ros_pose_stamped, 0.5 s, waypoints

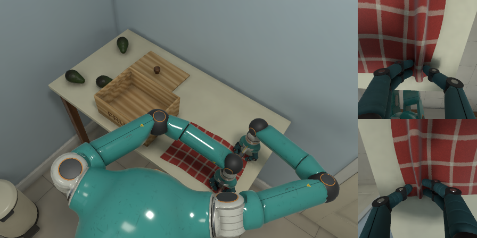R 437 -328 18, 0 0 -100, 41 91 0, 20, tips 0 -19 146, 12 17 147, -12 19 147. L 263 -247 18, 0 0 -100, -41 -91 0, 19, tips 0 20 146, 12 -16 146, -12 -17 146. Base. Camera -207 -106 1135, 57 8 -82, 21 -98 6
right_pose: {position: {x: 0.4372, y: -0.3280, z: 0.0181}, orientation: {x: -0.211, y: -0.978, z: 0.001, w: 0.002}}
right_gripper: {position: 0.0200}
right_thumb: {thumb_x: 0.0000, thumb_y: -0.0190, thumb_z: 0.1461}
right_index: {index_x: 0.0115, index_y: 0.0171, index_z: 0.1468}
right_middle: {middle_x: -0.0115, middle_y: 0.0191, middle_z: 0.1470}
left_pose: {position: {x: 0.2628, y: -0.2473, z: 0.0179}, orientation: {x: 0.977, y: -0.211, z: 0.000, w: 0.001}}
left_gripper: {position: 0.0190}
left_thumb: {thumb_x: 0.0000, thumb_y: 0.0195, thumb_z: 0.1457}
left_index: {index_x: 0.0115, index_y: -0.0163, index_z: 0.1465}
left_middle: {middle_x: -0.0115, middle_y: -0.0169, middle_z: 0.1463}
base: {forward: 0.0000, left: 0.0000, turn_left: 0.000}

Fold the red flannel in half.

right_pose: {position: {x: 0.4375, y: -0.3273, z: 0.0162}, orientation: {x: -0.210, y: -0.978, z: 0.000, w: 0.002}}
right_gripper: {position: 0.0124}
right_thumb: {thumb_x: 0.0000, thumb_y: -0.0194, thumb_z: 0.1455}
right_index: {index_x: 0.0115, index_y: 0.0069, index_z: 0.1470}
right_middle: {middle_x: -0.0115, middle_y: 0.0146, middle_z: 0.1465}
left_pose: {position: {x: 0.2632, y: -0.2466, z: 0.0168}, orientation: {x: 0.977, y: -0.211, z: 0.000, w: -0.001}}
left_gripper: {position: 0.0058}
left_thumb: {thumb_x: 0.0000, thumb_y: 0.0162, thumb_z: 0.1451}
left_index: {index_x: 0.0115, index_y: -0.0075, index_z: 0.1466}
left_middle: {middle_x: -0.0115, middle_y: -0.0094, middle_z: 0.1464}
base: {forward: 0.0000, left: 0.0001, turn_left: 0.000}
